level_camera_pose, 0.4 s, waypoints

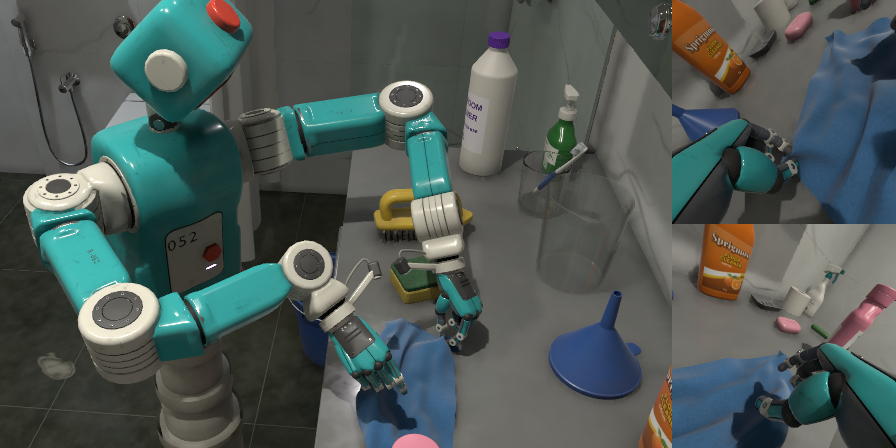R 70 592 525, 47 88 1, 38 -20 -90, 19, tips 10 10 82, 10 51 83, 4 29 49, -7 27 44, -14 26 39. L 151 638 636, -25 96 -16, -71 -6 71, 0, tips 8 -27 80, 12 -37 81, 4 -29 42, -6 -28 37, -14 -28 34. Camera 654, 0 58 82, 100 -1 0
R518648381547588501538480410019t500500500i500500500m500500500r500500500l500500500 L538660409475596484429494571000t500500500i500500500m500500500r500500500l500500500

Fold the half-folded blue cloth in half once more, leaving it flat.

R515651402551586505515497401019 L538660409476596489429490570000t503493497i501508497
